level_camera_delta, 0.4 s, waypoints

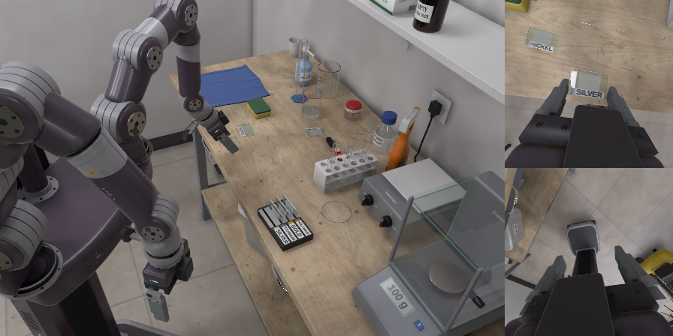R -159 786 504, 0 100 0, -31 0 -95, 94. L -76 928 1166, 47 86 19, 36 0 -93, 74. Base. Camera 1004, 0 67 74, 100 0 0

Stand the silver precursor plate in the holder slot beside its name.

R500500499500500500500 L517474458523537511490 B500500500
